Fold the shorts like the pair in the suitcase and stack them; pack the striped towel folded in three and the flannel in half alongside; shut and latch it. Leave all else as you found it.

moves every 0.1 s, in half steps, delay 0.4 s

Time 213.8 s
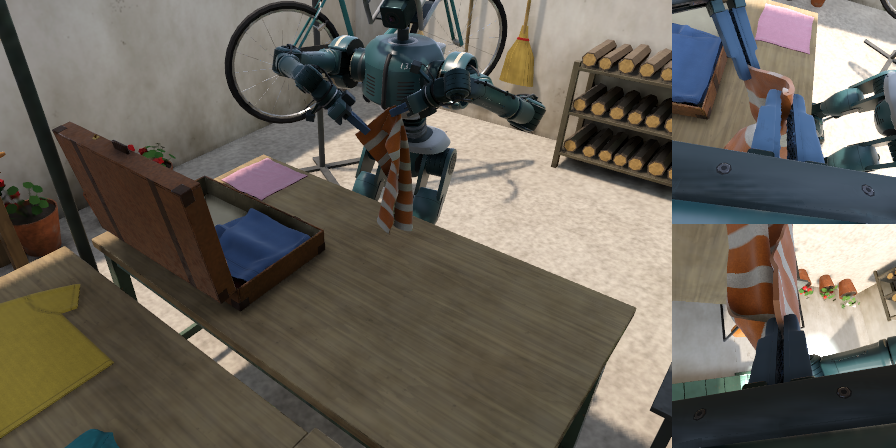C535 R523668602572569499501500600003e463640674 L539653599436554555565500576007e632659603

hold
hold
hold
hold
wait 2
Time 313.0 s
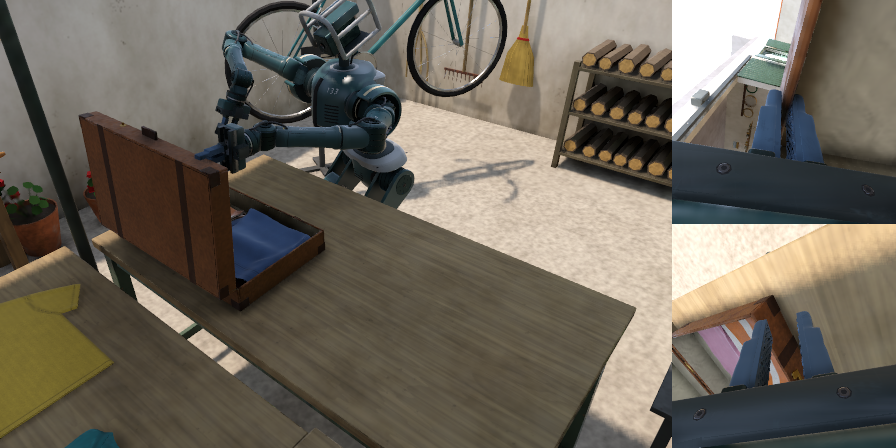C535 R400717700466590474572543555024e403657788 L419653535437489423492599492007e525671598

L531514540485502509500
L530516537488502508500
L528516536488502508500
L526518535488502508500
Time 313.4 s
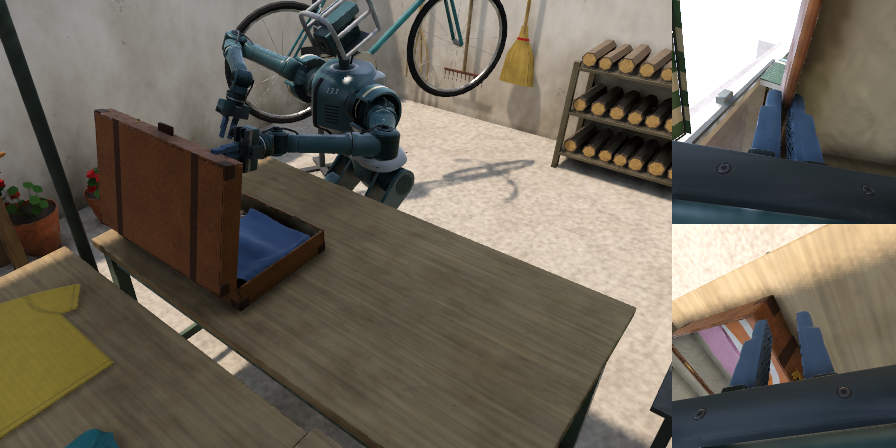C535 R400717700466590474572543555024e403658788 L426654544439476425484597482007e534676596

L525518533488502508500
L522518529489502506500
L521516527489502504500
L519516526489502504500
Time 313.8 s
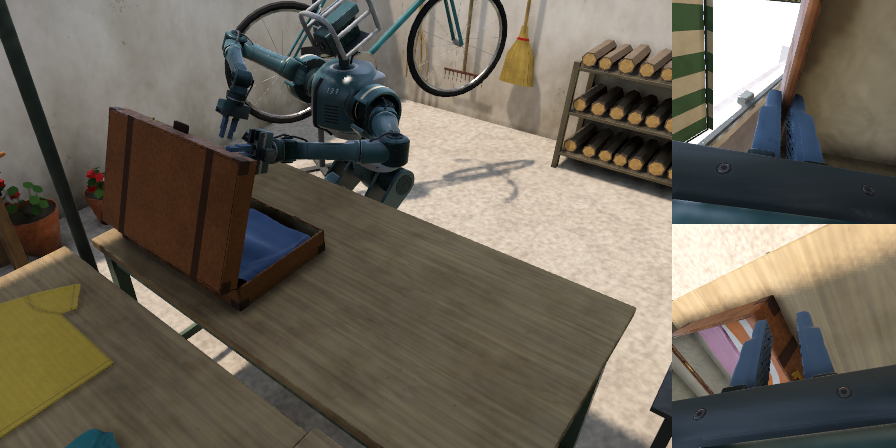C535 R400717700466590474572543555024e403658788 L433657553441463428476593472007e541681596

L517516525489502504500e516504503
L516516522491502505500e513502501
L515516522492502503500
L514516519492502503500
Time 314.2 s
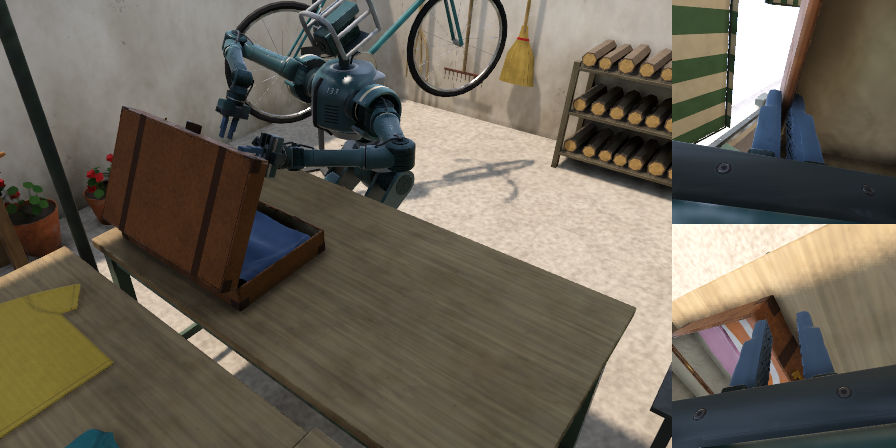C535 R400717700466590474572543555024e403657788 L438660558444455431470589466007e545684596

L508510512
L500504504
L497502501499502497500
hold
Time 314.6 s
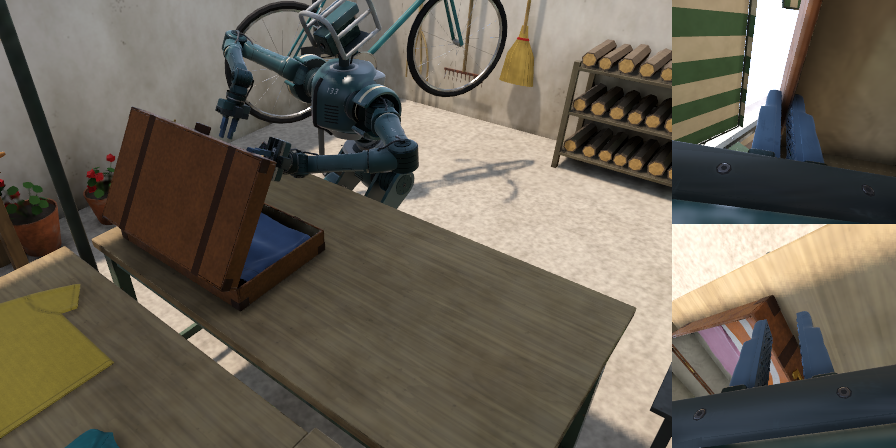C535 R400717700466590474572543555024e403657788 L443664564447446435465584459007e548686596

hold
R503500523500504500500 L497500501500502496505
R507500544500510500500 L497500501502502495500
R510500548499512502500
R511500540499512502500 L499500502502502495503
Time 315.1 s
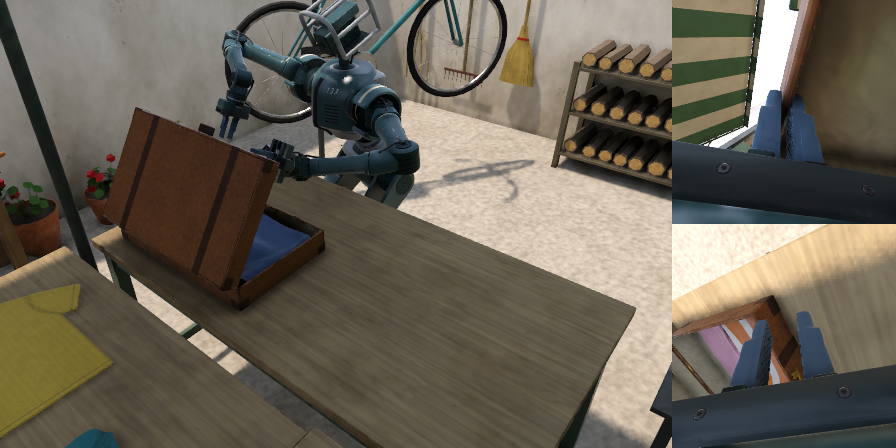C535 R400717700466590474572543555024e403657788 L445665566448444436463583457007e548687596

R510500533500514500500 L500500504503502493500
R510500526498514499500 L504500502505500493500
R509502519500514500500 L504500502
R507500509499512502500 L507498505503500497509
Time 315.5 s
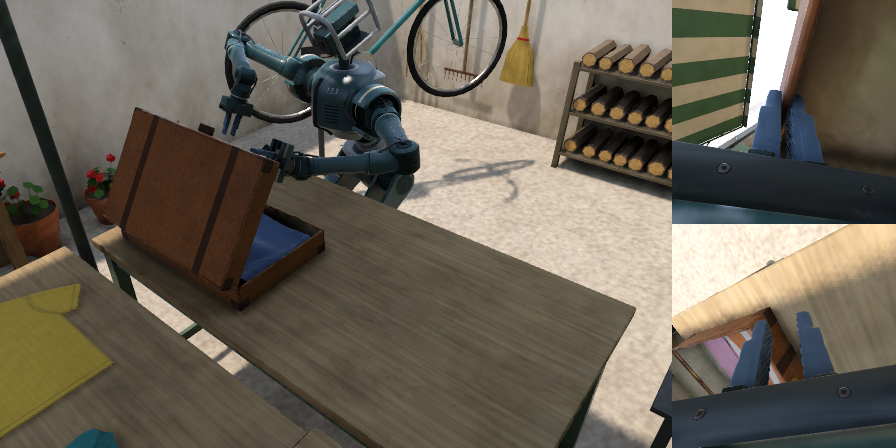C535 R402717708463590476575544550024e404659794 L444665566447445436464583458008e549687596

R509502495498508504500 L509500508507500494500
R510502482495502507500 L514500513511498490517
R513506471492498509500 L514506517511500490500
R516506463491494511500e493486462 L517510521511500490510
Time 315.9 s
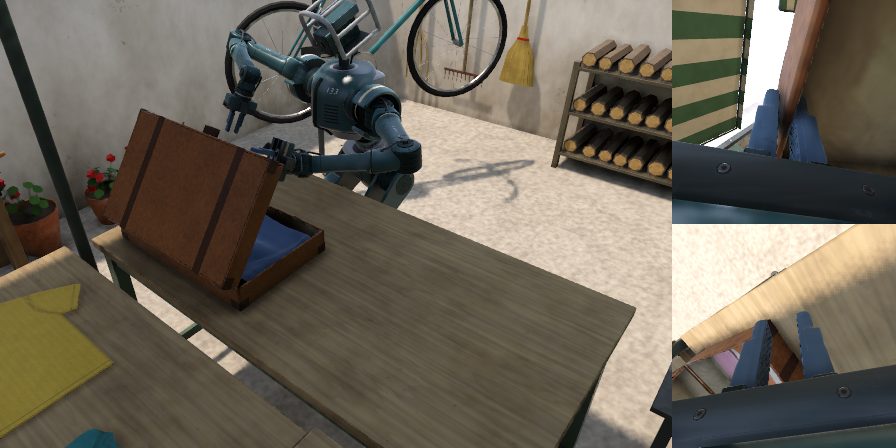C535 R404717713461590479580544541024e405659797 L445666567445448435466586461011e550686597

R518506460490492513500e493484456 L519508526510500491500
R518504458490494513503 L520514524510500491508
R518506458490494513500 L521512527509500493500
R518506458490492513500 L521518527510500491506
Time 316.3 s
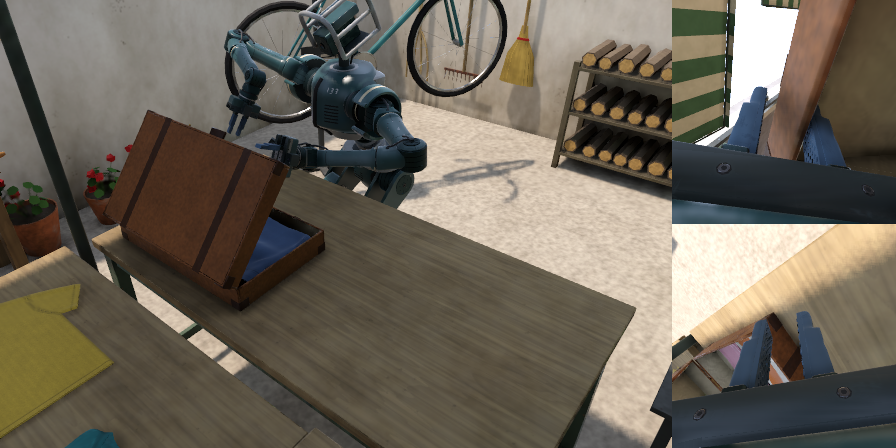C535 R406718709456586476577551538024e404658793 L447667570442457431472590467035e554686597

R518506458489492515500 L523516527510500491500
R519504456487492514500 L521518527510500491507
R522504455487492514500 L521518527511500490500
R522506455489492515500e500500435 L519522526511500490506
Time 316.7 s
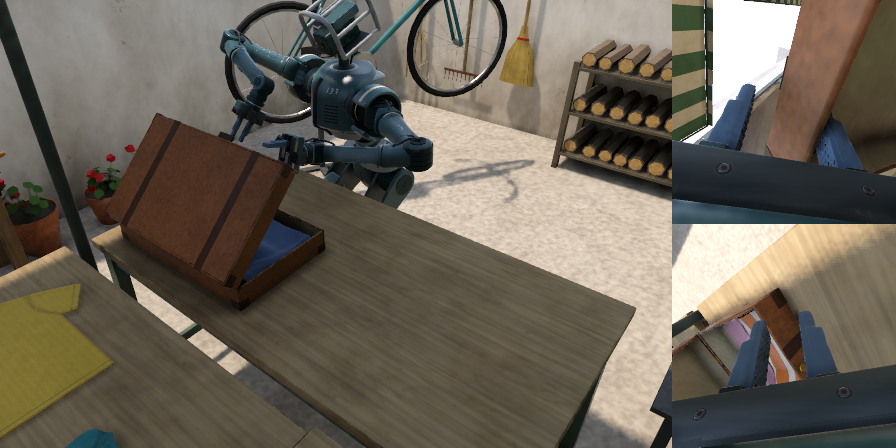C535 R410719700449580467570561538027e402655782 L451671574439467428478594475055e558685599

R520506454488492517500e504498432 L519524526511500490500
R520506454487492516500e505504434 L518528523510500491500
R522504455487492514500 L519530526510502491500
R522504455489492515500 L519534526508504492504
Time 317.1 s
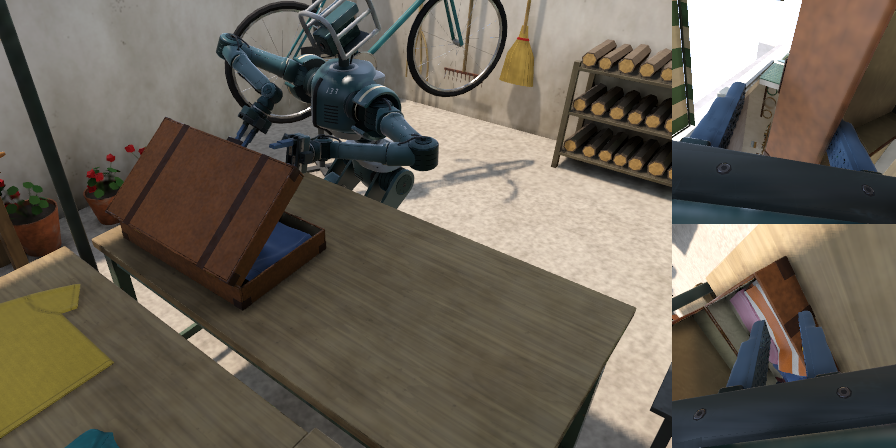C535 R414720690443571458561571536027e401655770 L455677579437478425486598483071e562686600

R522504455489492515500 L519538526507504494500
R522504455487494514500 L516542522507504494500
R522504455487494514500 L515542520508504492500
R521506457489492515500 L514544519508504492503
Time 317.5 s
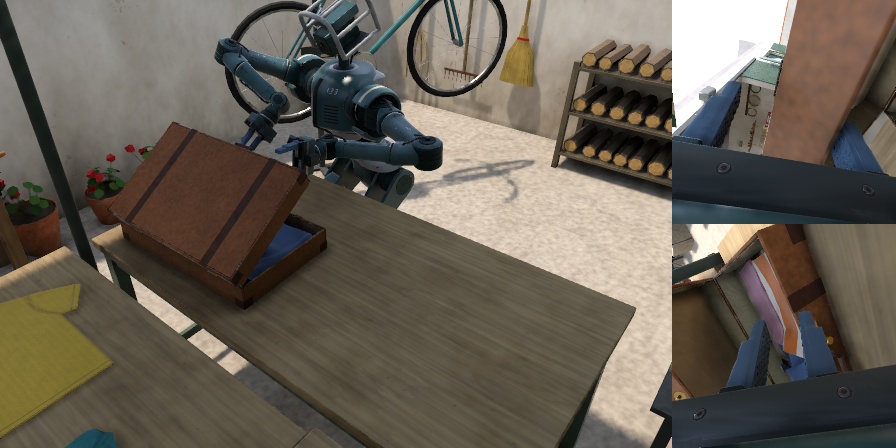C535 R418722680438560449550580533027e402656755 L459684583435487425492599491077e566686601

R519504460490492513500e520508450 L513544516507504494500
R519504462490494513503 L511542514504504495500
R518502464490494513500 L510540513504506495500
R517504466491494511500 L508538512503506497500
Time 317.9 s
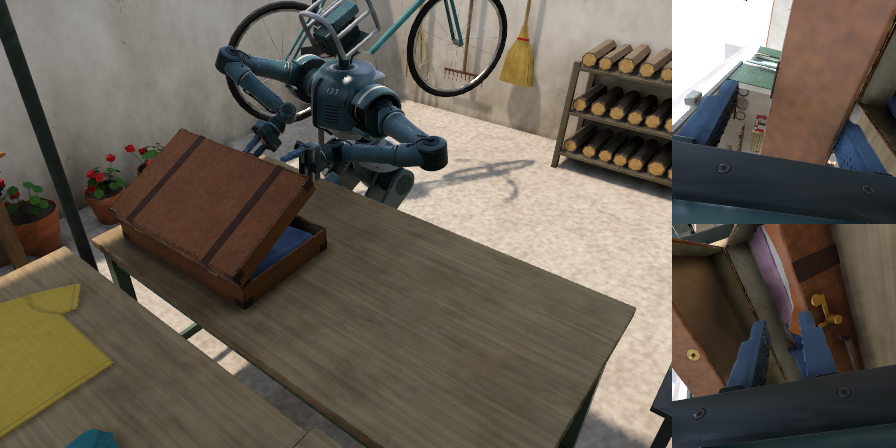C535 R422723670435548441539588528027e404659742 L462693587432493427495600495080e569687603

R515502470493494510500 L507536509503506497500
R515502470493494510500 L507536509502506496500
R515502471492496509500 L507534509502506496500
R514504473492496508500 L506532507501506498500
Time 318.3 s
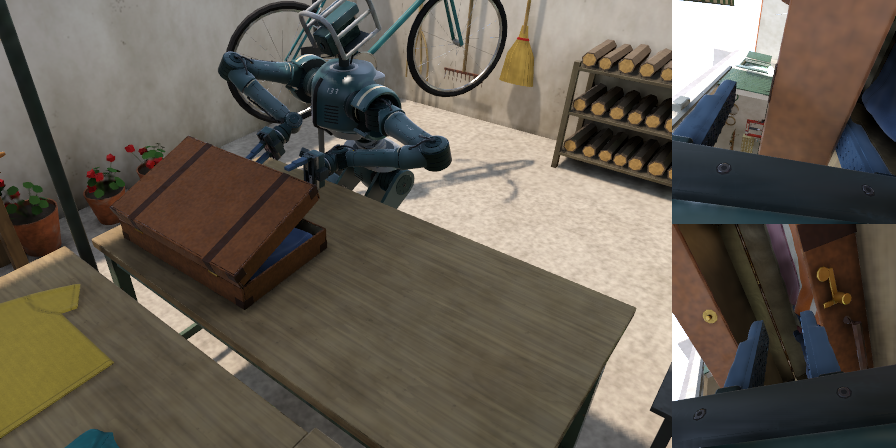C535 R426724661434537435529593523030e408662731 L464702590430498429498600499080e572688604

R513504475494494508500e521502472 L506532507501506498500
R513502475494496508500e526492470 L504532506501506498500
R512500477494496508500e527490473 L505530504503506497500
R511502479494496508500e526496474 L505528504503506497500
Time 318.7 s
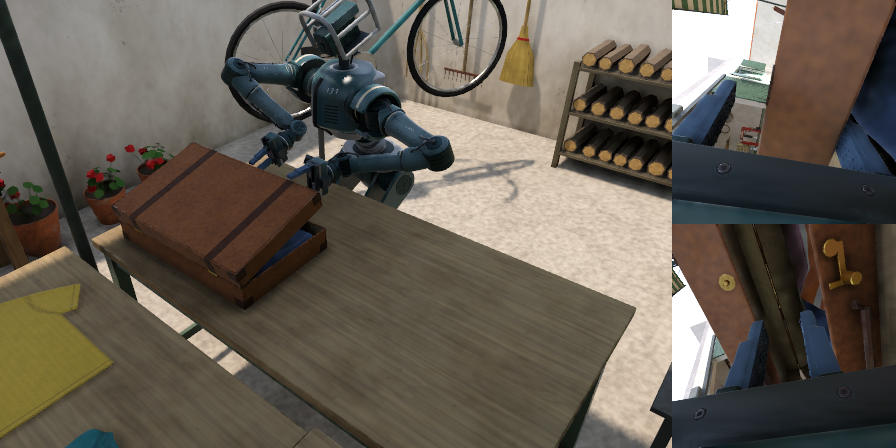C535 R429725655434529430522596519030e412665724 L465710592426500432500600500080e574689605

R511502479494496508500e521504476 L503528503501504498500
R511502481495496507500e517506481 L503528503501504498500
R506502487 L501516503
R502500496 L502504501
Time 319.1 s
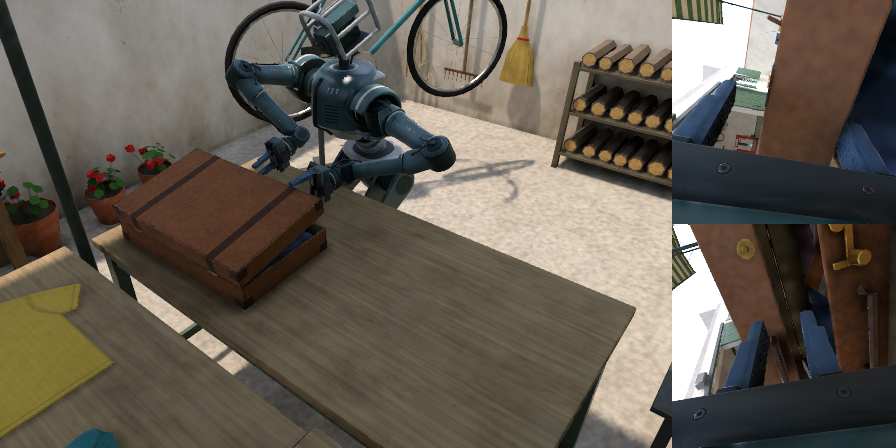C535 R432725650435522427515598515030e417664718 L465717593423501436501600501080e574689606

hold
hold
hold
Re495508502
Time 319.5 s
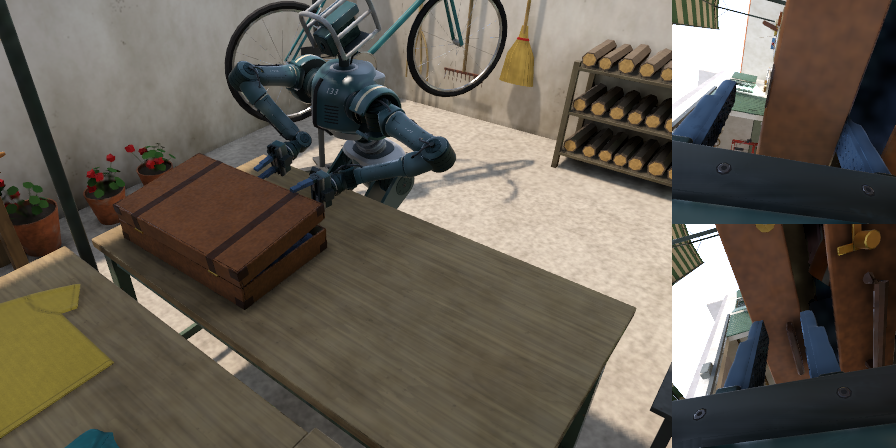C535 R433726646436517425511599513030e420665714 L466721594422502438501600502080e574690606

hold
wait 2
R512498488503502499500
R523498473504504495497
R525498467507504494500
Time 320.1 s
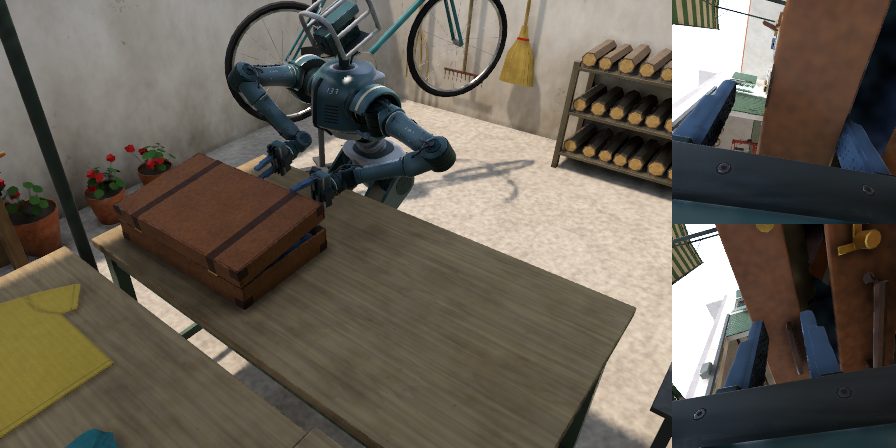C535 R433725646436517425511599513030e420666715 L466721594422502438501600502080e574690606

R517498470507502494497
R506500476507502494500
R498502480505502493500
R489504476
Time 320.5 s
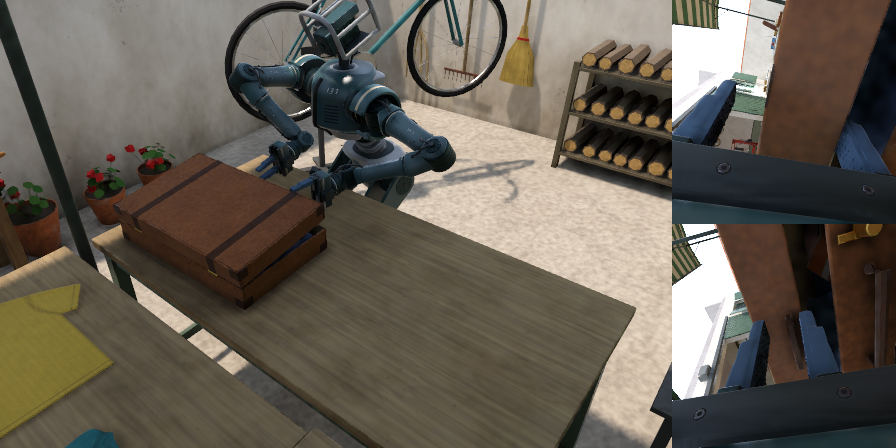C535 R436725643435519427513598514027e421667713 L466721594422502438501600502080e574690606

R481508474501500498497
R479508478502500501500
R484506482500500500497
hold
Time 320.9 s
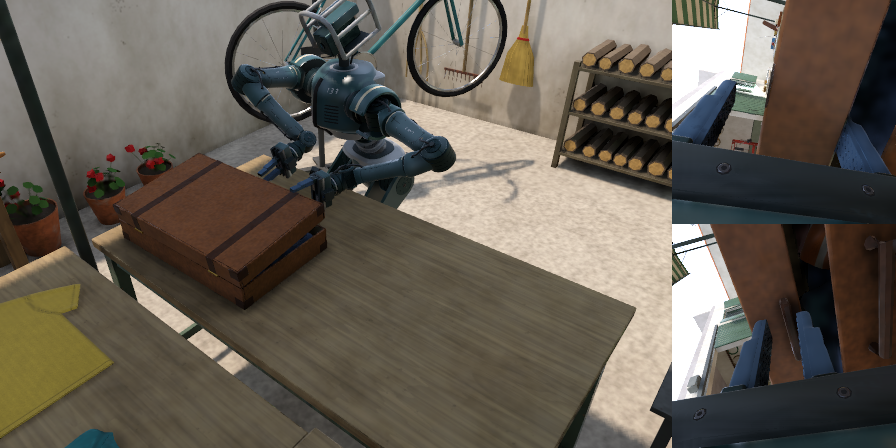C535 R438725638434526429518597519024e423667711 L466721594422502438501600502080e574690606

hold
R496500494500500500497
hold
R496500494500500500497
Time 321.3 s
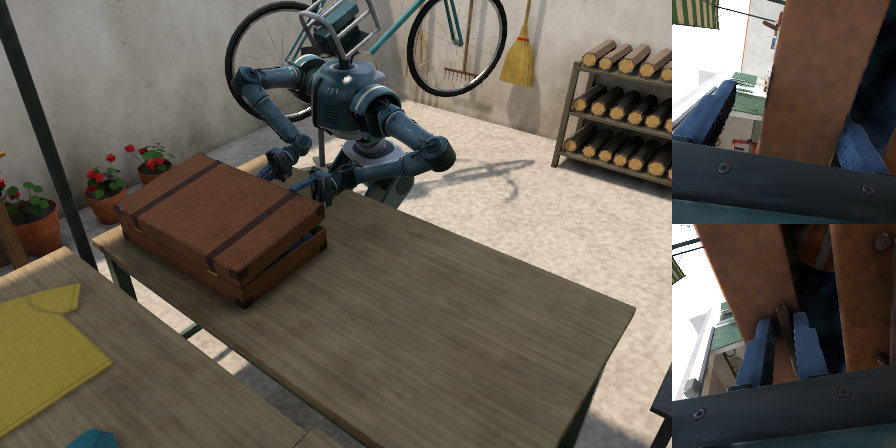C535 R434727633434527429518596519018e423669711 L466721594422502438501600502080e574689606

hold
R494498493500500500497
hold
R494498493500500500497
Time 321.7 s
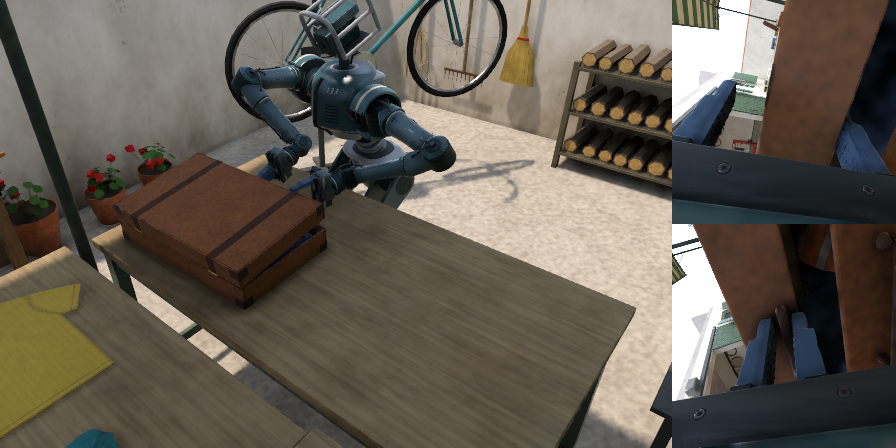C535 R434727633434526429518597519016e423669711 L466721594422502438501600502080e574689606

hold
hold
hold
hold
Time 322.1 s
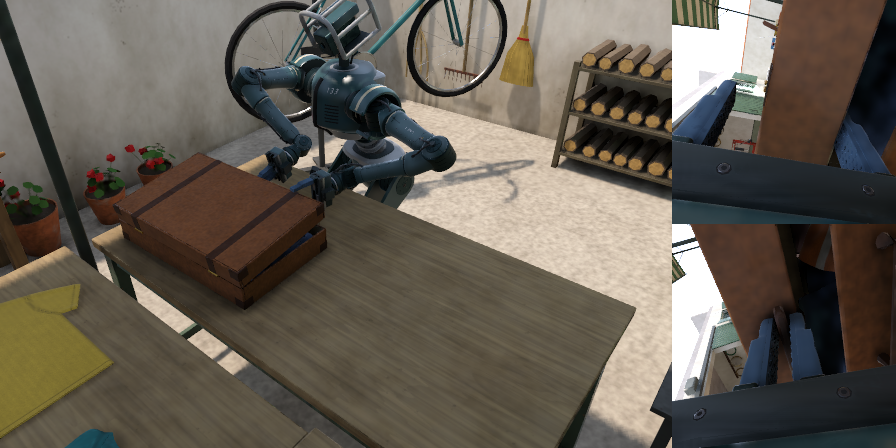C535 R434727633435526429518597519012e423669711 L466721594422502438502600502080e575689606

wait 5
L505502502500504500500
R495498496 L512504507500510500500
L518504510500512500500
R495498496499502497500 L518502510500510500500
L516502509500510500500
Re500500500 L516504507500512500500e535494526
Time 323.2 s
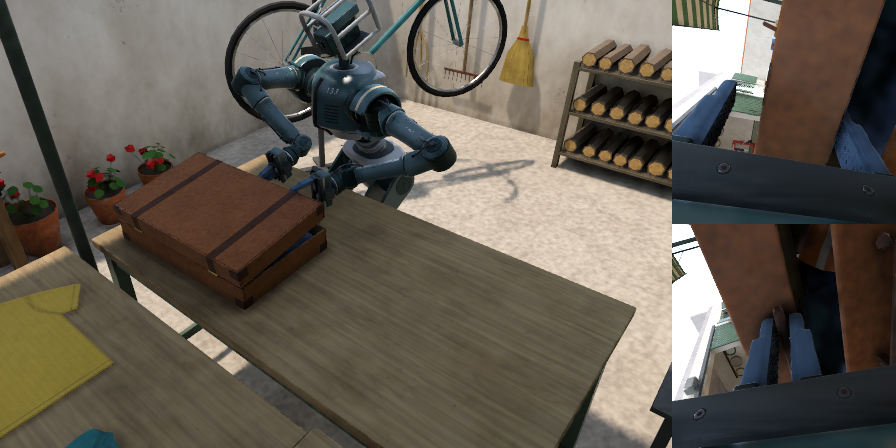C535 R434727633435526429517597520011e423669711 L466721594421502439502600502080e575689606

L519502506500514500500
L520500504499514502500
L521502502500516500500
L520502500500516500500
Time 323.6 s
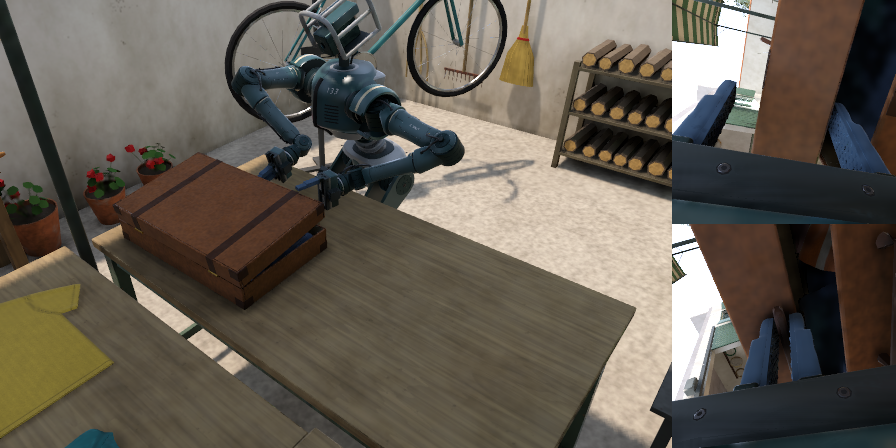C535 R434727633434526429518596519011e423669711 L470721596416502445502600501080e582687611

L519500497501518498500
L520500494501520498500
L523500488501520498500
L525500487502520496500
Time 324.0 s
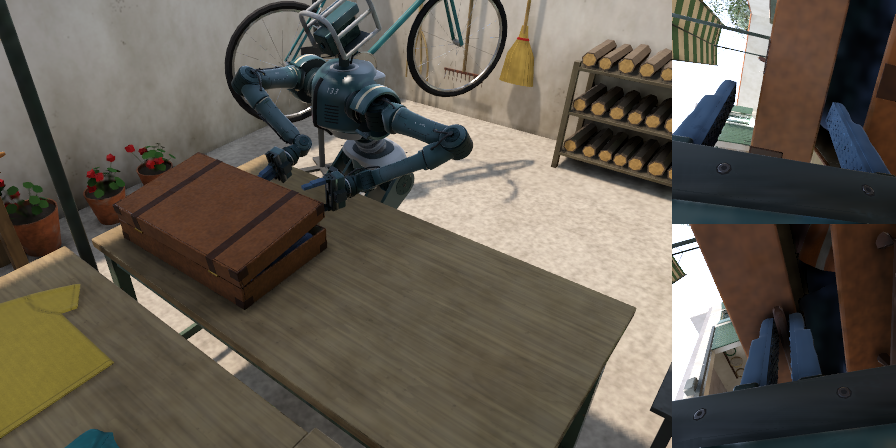C535 R434727633434526429518596519011e423669711 L474722597411502454502600501080e590685617

L525500487500522496500
L524500489501522494500
R495500496 L519498495503518493500
R495502496 L515496505504514491500
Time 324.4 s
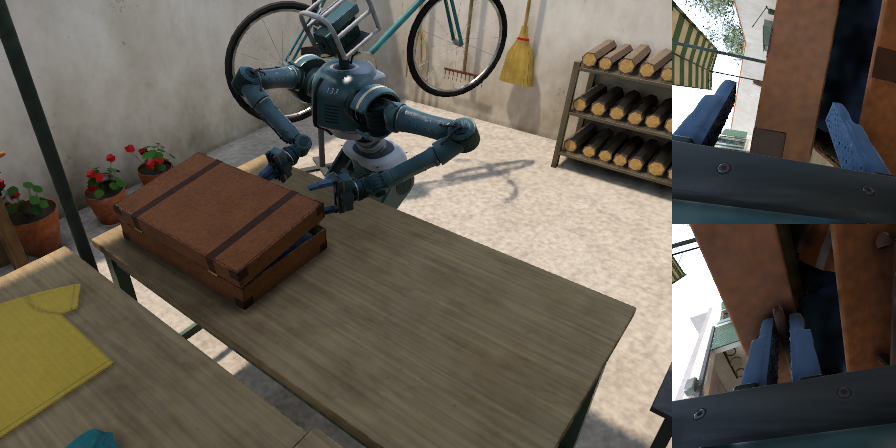C535 R434727633434526429518596519011e423669711 L479722596406503467503600501080e596683624

R496508498 L518494514503508488500
R496514498 L520492520501506487500
R498518499 L523490523501504487500
R498518499 L522490520503504488500e509462530
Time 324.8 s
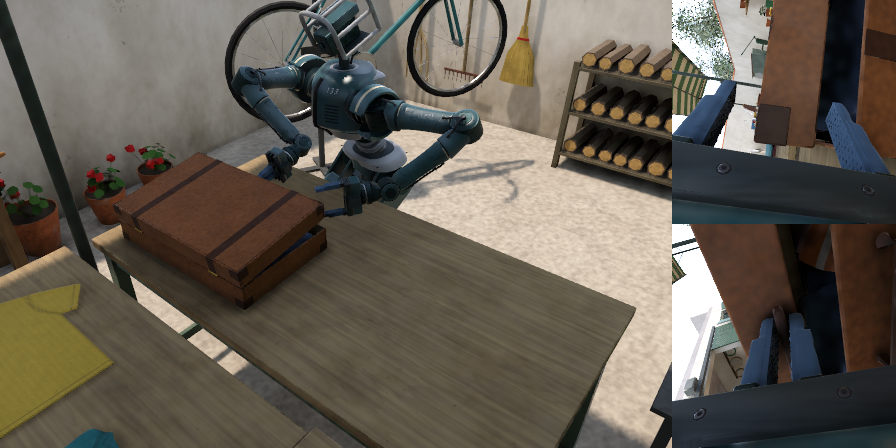C535 R434727633434526429518596519011e423669711 L484721594402508481508600501080e598678628

R498518499 L520492515502504490500e503462523
R498516499 L518492510502504490500e498458519
R496514498 L518492504500504489500e492456514
R496512498 L517492501500504489500e490458513
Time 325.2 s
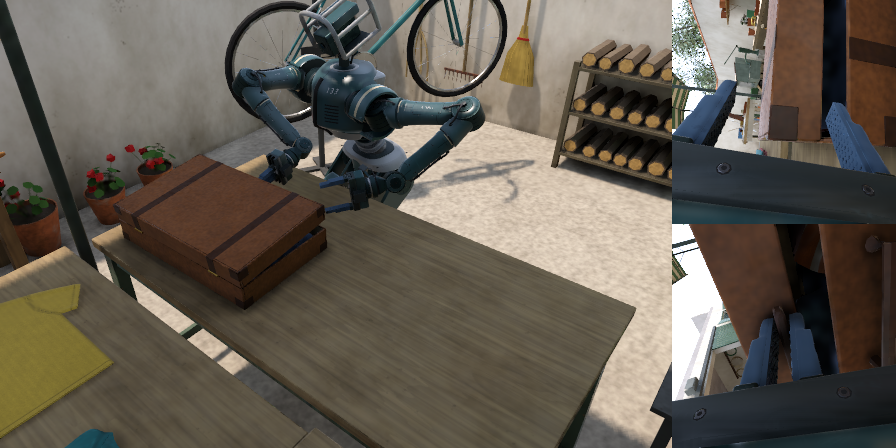C535 R434730633434526429517597519012e423670710 L489720597402517486517599502080e600669632

R496512498 L517492496502504490500e489462510
R496512498 L517492496502504490500e488464512
R496510498502502495507 L516492494500504491500e487466510
R496512498 L516494494501502492500e485468509
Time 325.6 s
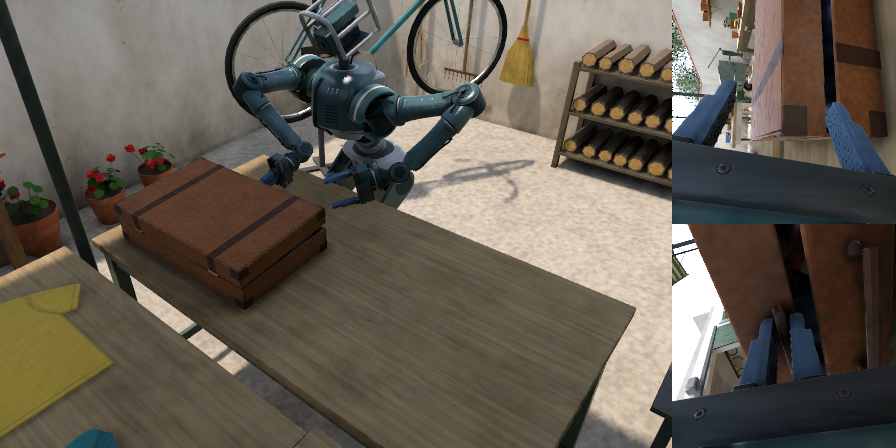C535 R434733634434525429517597518013e424673709 L493718600404525489525597502080e599660637

R496510498 L516494494501502494500
R496510498 L514494493501502494500
L509494495500502496500
hold
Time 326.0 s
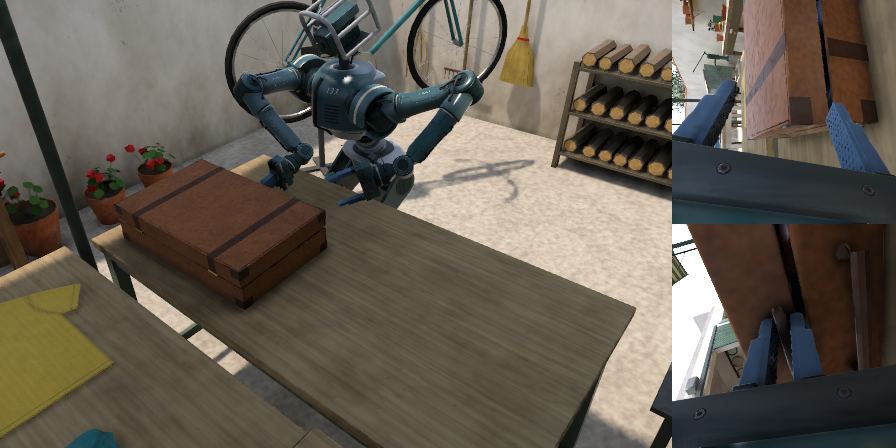C535 R435735634434525429517597518013e424674708 L497716599406532492532595502080e597652639

hold
hold
R496500498503500497507
R498500499503500497510
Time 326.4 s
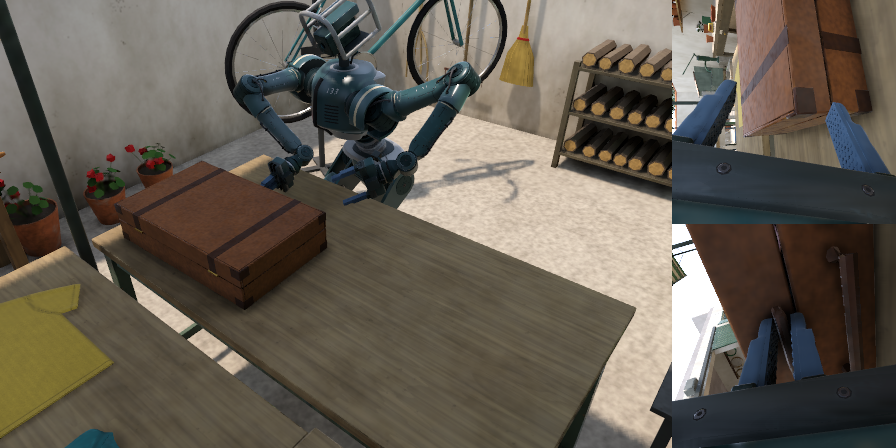C535 R435737634434526429518597519013e424675708 L500715598407536493536593502080e594647641

R501498503504502495508
R503494508
R507490518504500495500
R513490530505500493500
R512490533503502493503
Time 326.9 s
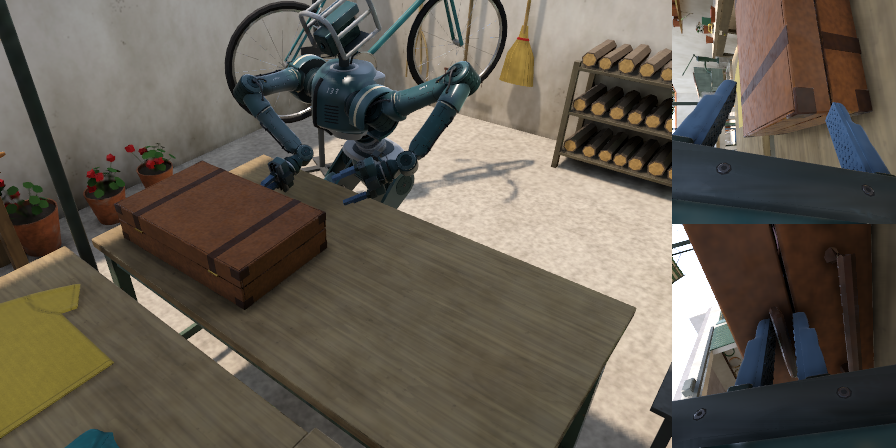C535 R435737634435527429518596520022e424675708 L500715598407536493536593502080e594647641

R509494530502504490500
R501498522497508486500
R495502517494512480500
R494504515489514476500
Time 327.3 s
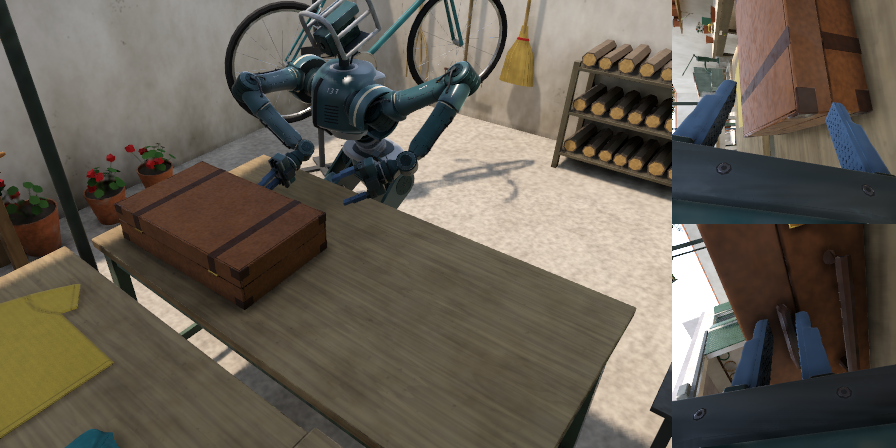C535 R437735638435531431522595522021e422673710 L500715598407536493536593502080e594647641

R492502514489516476500
R492502514489518476500
R492502514488518473500
R490502513488516473500
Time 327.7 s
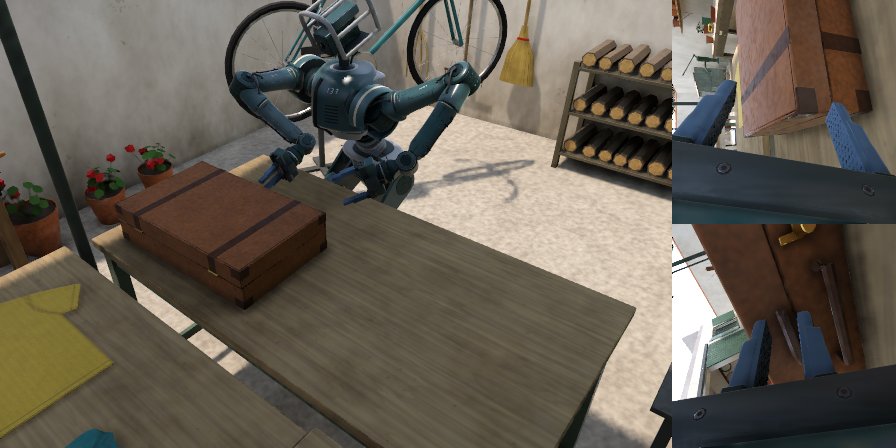C535 R437735643435537434533592519024e419673713 L500715598407536493536593502080e594647641

R490502513488518473503
R490504513488518473500
R491504511486518472500
R491502511486518472500
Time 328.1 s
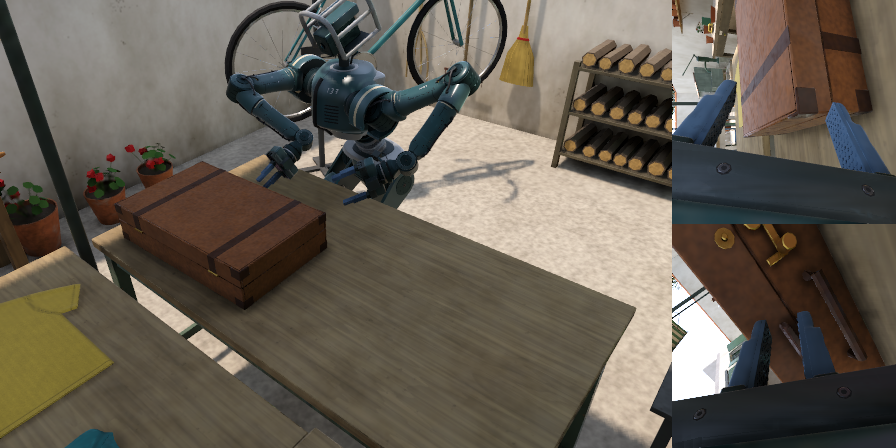C535 R436735646435544438552585506024e415677716 L500715598407536493536593502080e594647641

R489502510485518474500
R490504509484518476500
R491504507484520476500
R491504507485520478500
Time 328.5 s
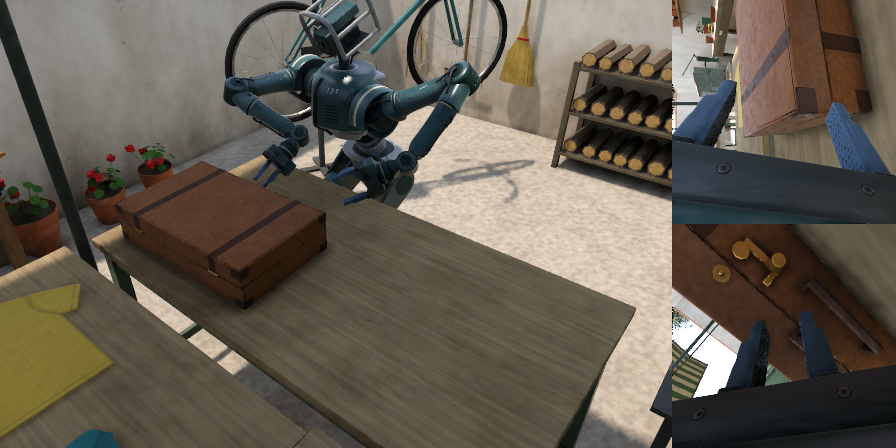C535 R434736649437552442568573491027e410682721 L500715598407536493536593502080e594647641

R489504506485518480500
R491506505485518480500
R491506505486516481500
R492506503488516482500
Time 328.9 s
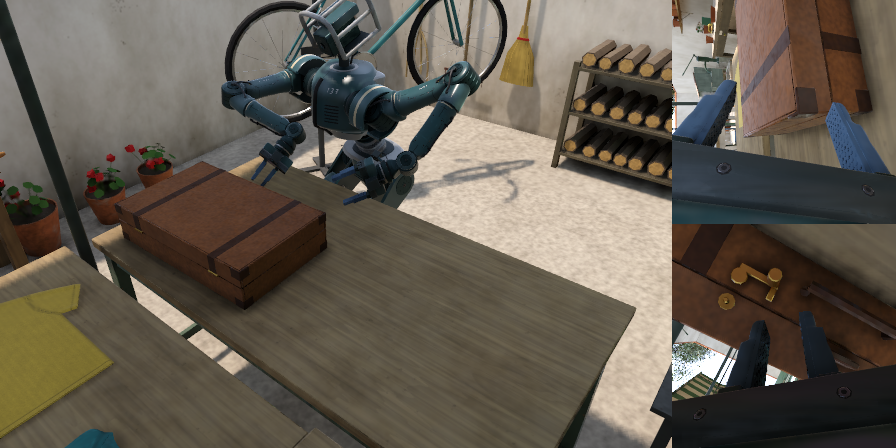C535 R432736651439557445578556473027e407687726 L500715598407536493536593502080e594647641

R492506503487514484500
R492506503489514484500
R492504503489514484500e495510511
R493506501489512486500
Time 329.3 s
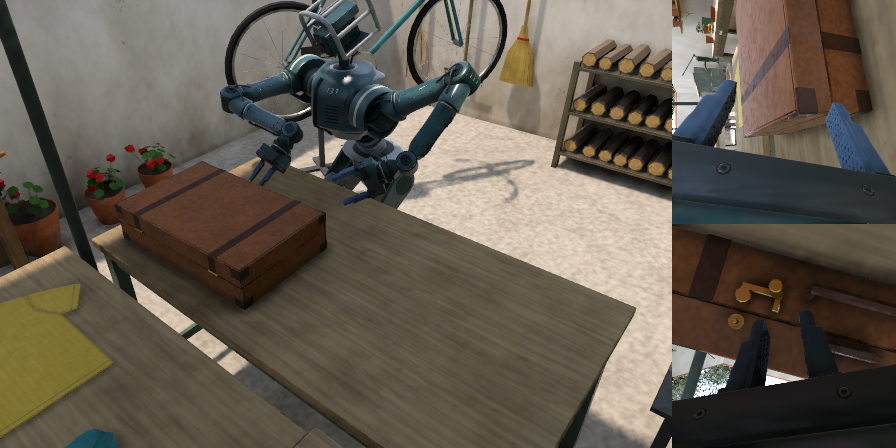C535 R430737652441560447580541457027e405692729 L500715598407536493536593502080e594647641

R494506499489512486500
R493506501490512487500
R493504501492510488500
R496502500494506493500
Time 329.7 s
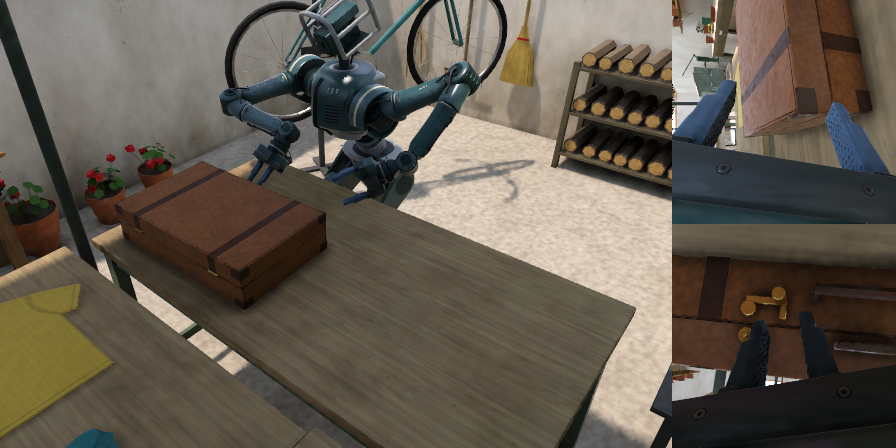C535 R428739653443563448579527445027e404695732 L500715598407536493536593502080e594647641

hold
hold
R492520492
R486538487500500500497
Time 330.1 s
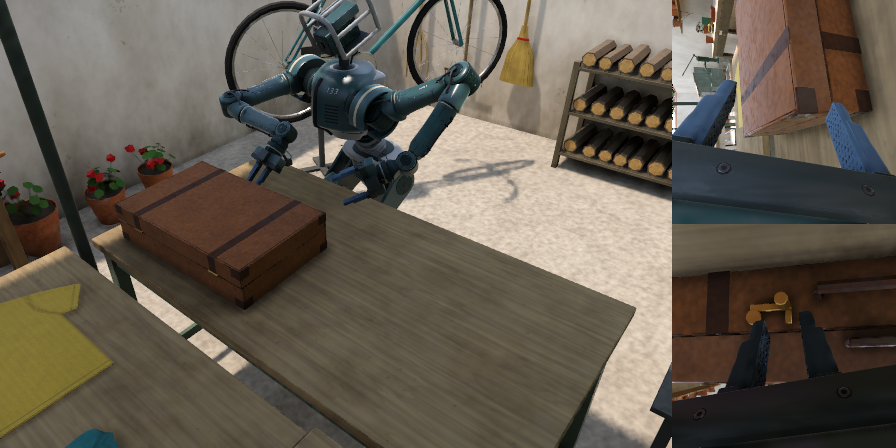C535 R426740653444565448576515437027e403698734 L500715598407536493536593502080e594647641

R481540488499500502500
R487530490
R490520493
R495512496
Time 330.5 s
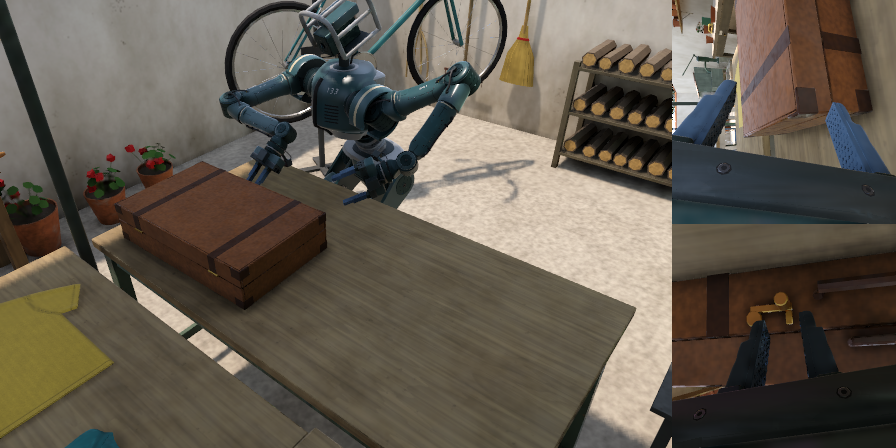C535 R426741652444565448576513436027e403699734 L500715598407536493536593502080e594647641

hold
R500502500500498500497
R500500500
R500500500500500500497
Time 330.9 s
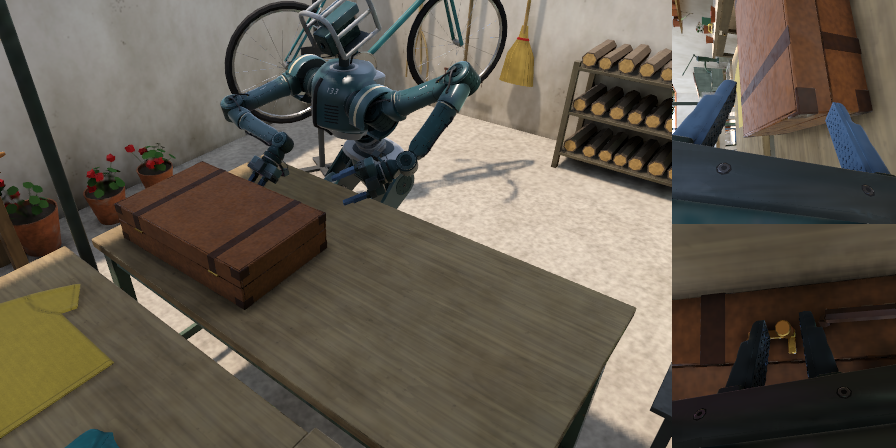C535 R423748650444564448576514436027e404703734 L500715598407536493536593502080e594647641

hold
R500500500500500500497
hold
R500500500500500500497
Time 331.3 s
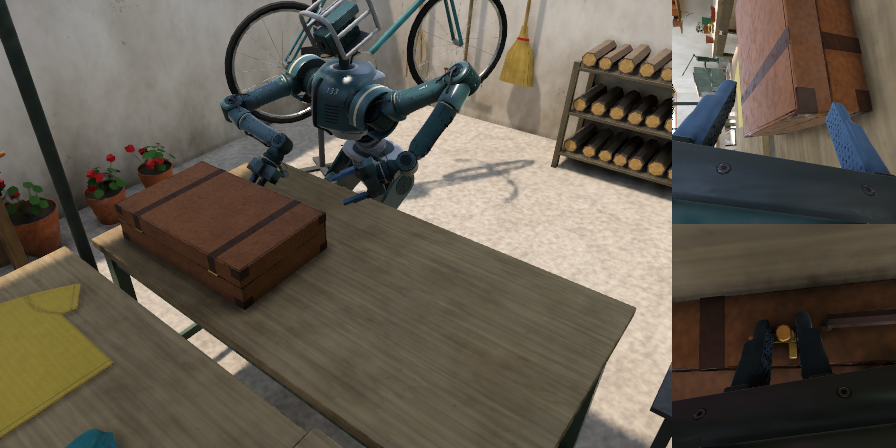C535 R422749650444564447576514437021e404703735 L500715598407536493536593502080e594647641

hold
R501500498500500500497
hold
hold
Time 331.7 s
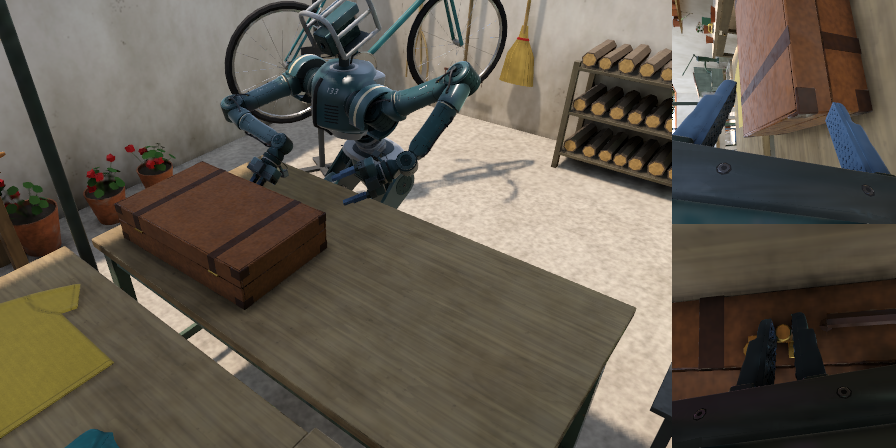C535 R422749650444564447576514437015e404703735 L500715598407536493536593502080e594647641

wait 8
R503496497497500497500
R503490497492500492500
R504488495490500489500
R503488497490500489500
R503486497490500489500
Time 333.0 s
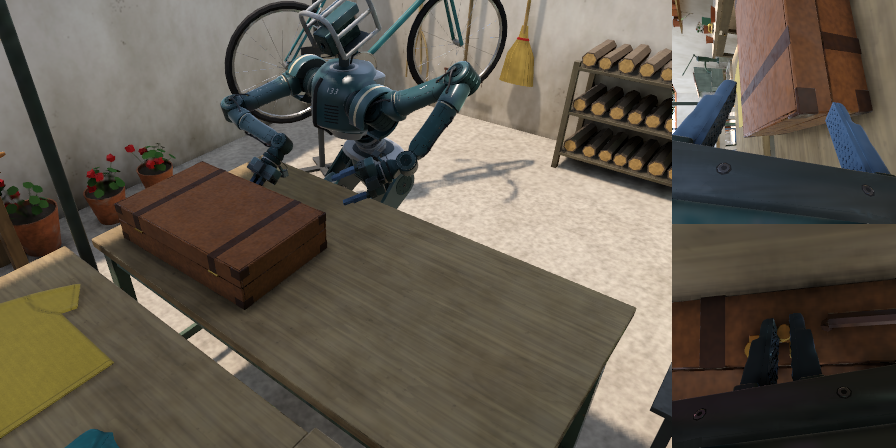C535 R422749650444564447576514436012e404703735 L500715598407536493536593502080e594647641

R503486497489500486500
R502484496487500485500
R501482498487500485500e490496522
R500480500487500485500
